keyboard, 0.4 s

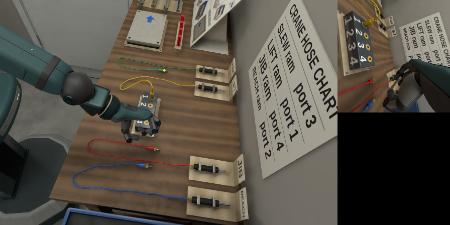R -6 560 279, 29 86 -42, 93 -15 34, 17, tips 17 24 107, 17 70 108, 7 43 74. Camera 653, 10 83 56, 99 -11 0

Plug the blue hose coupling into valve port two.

> d1 f22 s31 k13 q8 j3
